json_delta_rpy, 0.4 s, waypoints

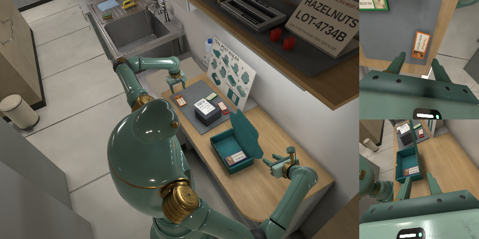R 493 -132 189, -9 82 -57, 100 5 -8, 40. L 289 560 116, 0 0 -100, -100 -10 0, 68. Base. Camera 71 -570 1212, 10 63 -77, 93 -34 -16

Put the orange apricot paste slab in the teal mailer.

{"right": {"position": {"x": 0.1, "y": 0.2, "z": -0.2}}, "left": {"position": {"x": -3.8, "y": -3.5, "z": -93.5}, "rotation": {"roll": -0.2, "pitch": -0.1, "yaw": -0.5}}}
